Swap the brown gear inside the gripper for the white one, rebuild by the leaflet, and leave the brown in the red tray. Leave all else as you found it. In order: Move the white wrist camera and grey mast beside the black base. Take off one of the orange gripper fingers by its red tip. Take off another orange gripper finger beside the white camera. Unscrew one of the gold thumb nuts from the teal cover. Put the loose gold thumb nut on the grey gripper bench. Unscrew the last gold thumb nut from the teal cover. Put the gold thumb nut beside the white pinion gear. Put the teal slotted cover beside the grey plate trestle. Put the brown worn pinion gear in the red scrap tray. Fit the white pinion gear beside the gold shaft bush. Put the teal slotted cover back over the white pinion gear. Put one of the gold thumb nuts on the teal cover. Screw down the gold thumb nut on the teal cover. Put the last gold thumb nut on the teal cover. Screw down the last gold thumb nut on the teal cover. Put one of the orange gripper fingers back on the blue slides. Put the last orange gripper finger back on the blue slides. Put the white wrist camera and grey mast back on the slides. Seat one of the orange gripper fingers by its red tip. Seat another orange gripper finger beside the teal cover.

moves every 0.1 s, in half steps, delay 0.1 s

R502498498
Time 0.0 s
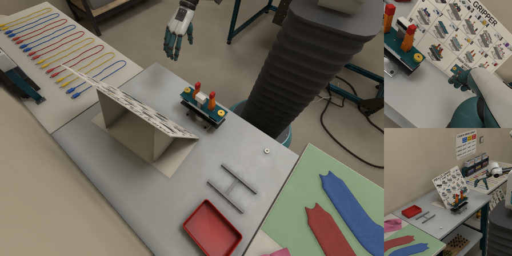C560 R493617409500600500446500416096t515488623i521606624m504606625r487607622l472604602e535556504

R496490491500502500500
R493480476
R489468455500504500500
R491460437500504500500
R488452424500506500500
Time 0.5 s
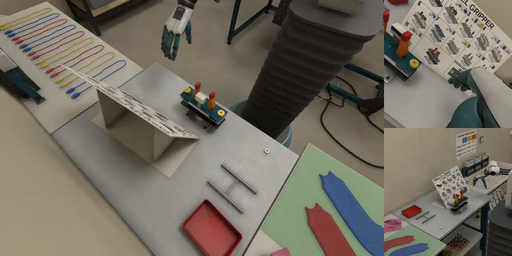C560 R491613404500600500444500417096t515488623i521606624m504606625r487607622l472604602e538571499

R489442412502510502500
R489434403502512502500
R490430397502514500500
R487430399500514500500
R485432400500514502500
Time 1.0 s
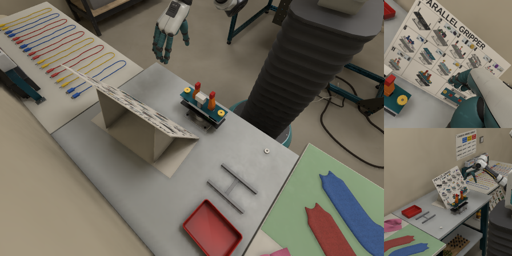C560 R488599382501600500437501422096t515488623i521606624m504606625r487607622l472604602e544593458

R482432404502514502500
R484430404502514502500
R488428405500514502500
R487432409500512502500
R485440419500510502500
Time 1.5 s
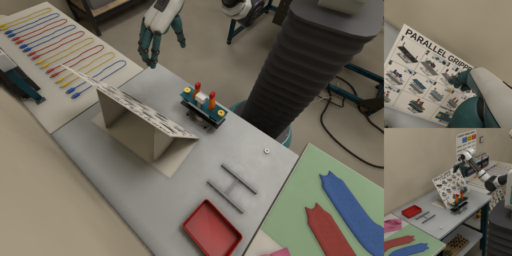C560 R484583358501600500429501430096t515488623i521606624m504606625r487607622l472604602e548583420

R487454440
R490468461500504502500
R496482483
hold
hold
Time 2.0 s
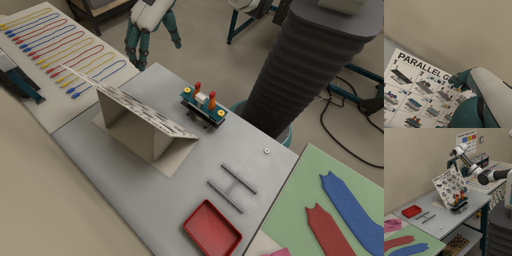C560 R481575346501600500426501432096t515488623i521606624m504606625r487607622l472604602e550568407

hold
hold
hold
R504494501
hold
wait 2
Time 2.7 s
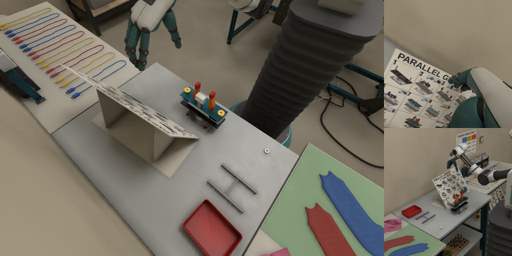C560 R481575346500600500426500432096t515488623i521606624m504606625r487607622l472604602e550569406

B499500501
B491500505
B476501513
B460501522
B449501528
B445501530
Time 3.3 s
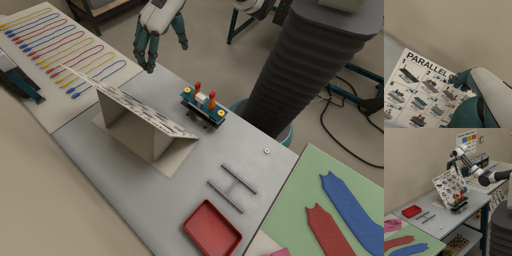C560 R488576347501600501429501430096t515488623i521606624m504606625r487607622l472604602e556569411

B448501529
B459501523
B476501514
hold
hold
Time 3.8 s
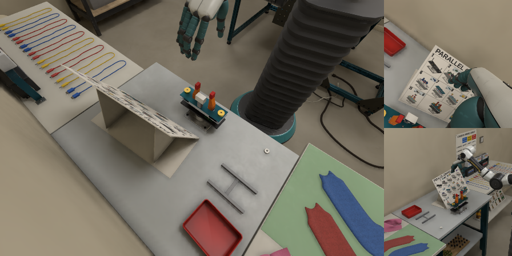C560 R511574356500600500435500424096t515488623i521606624m504606625r487607622l472604602e571568422

hold
R505494503
hold
hold
hold
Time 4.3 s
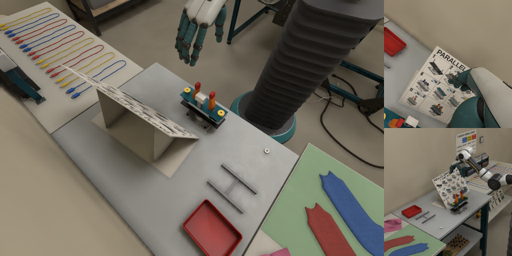C560 R510575353500600500435500424096t515488623i521606624m504606625r487607622l472604602e571569422

hold
hold
hold
hold
R503498503
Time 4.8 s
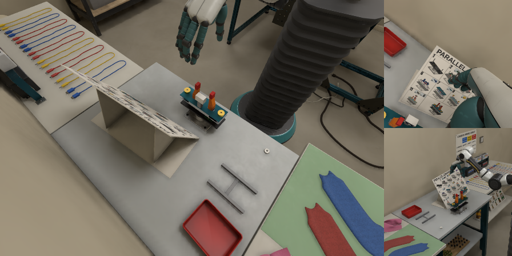C560 R510575354500600500435500424096t515488623i521606624m504606625r487607622l472604602e571569422

R503508503e498510502
R504522501e496524499
R504536501e496540499
R502548500e496550499
R502552500e496554501
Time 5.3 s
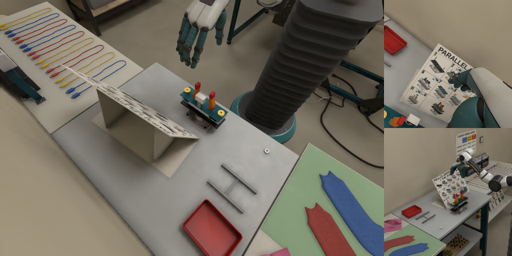C560 R510579354500600500435500424096t515488623i521606624m504606625r487607622l472604602e571573422

R504550501e496552499
R504540501500500500500e497548497
R504538501e495546497
R504538501e495546497
R503540503e495548497
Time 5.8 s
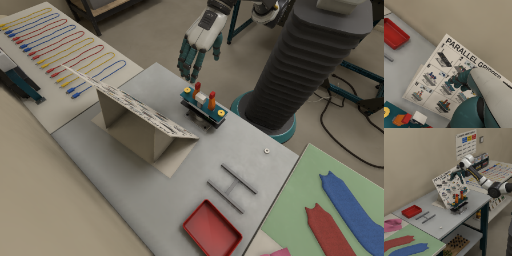C560 R510592354500600500435500424096t515488623i521606624m504606625r487607622l472604602e571586422

R502542502e495550497
R502540502e493550496
R502538500500500500500e493550494
R504542501e493552494
R504542501e493552494
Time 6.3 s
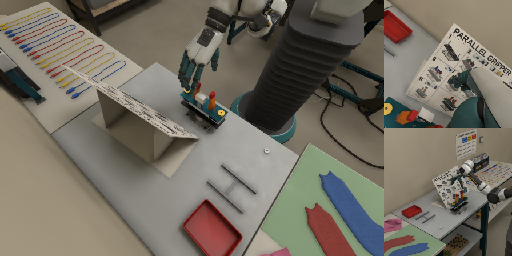C560 R510603354500600501435501424096t515488623i521606624m504606625r487607622l472604602e570598421

R504542501e493552496
R504536501e493550494
R504536501e493552494
R503530503e490550492
R503524503e490542492
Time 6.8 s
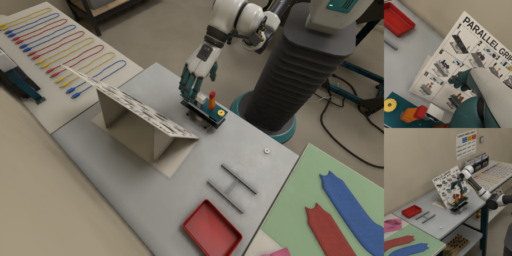C560 R510613354500600500435501424096t515488623i521606624m504606625r487607622l472604602e568611420

Re493524494
R502496500
hold
hold
hold
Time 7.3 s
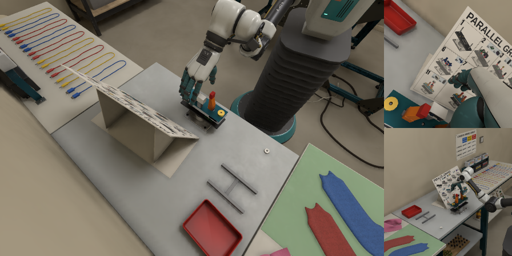C560 R510616354500600500435501424096t515488623i521606624m504606625r487607622l472604602e567617418

R502500500
hold
Ri499500500m500490500r500497501
Ri497500500m500466493r500476499l501488505
Ri495500500m501445471r501442481l504457504
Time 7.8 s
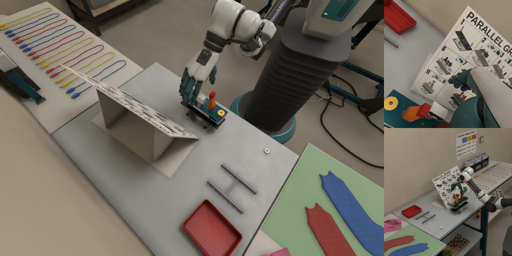C560 R510616354501600501435501424096t515488623i521606624m504604625r487606622l472604602e567617418

Ri495500500m502450457r502439455l507437481
Rm502472461r503461449l506449456
Rl503476456
Rm501497492l500498475
Rm500500494l500501494
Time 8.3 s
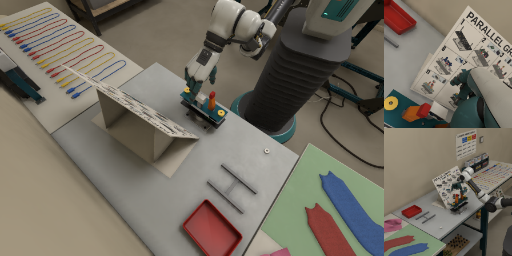C560 R510616354501600501435501424072t515488623i515605624m506544580r490540572l479537569e567617418

Rt500503501i500494501m500500496r500500496l500501497
R503492503500500502500t500512502i500483502
R502486502498500502500t500511501i500483501
R502484502t500513500i500487500
Rt500509500i500489500
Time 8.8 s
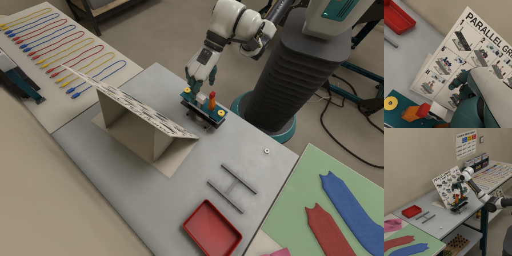C560 R510616354500600500435500424055t515497625i515591626m506543575r490540566l478539560e567617418

Rt500511500i500487500
Rt500513500i500488500
Ri500495500
Rt500510500i500497500
Rt500510499i501487498m500500499l501500499
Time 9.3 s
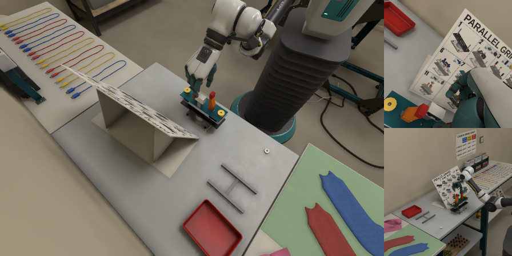C560 R510615354500600500435500424030t515514625i515574625m506543574r490540566l478539560e567616418

Rt500499500i500499500m500501500
Rt501508499i501492499m500500499
R502504502t501511498i501492498m500500497r500500497l500500497
R500516502t500502500i500499500m500499500r500501500l500500501
R500526500502500500500t499498501i499506501m500500501l500500501
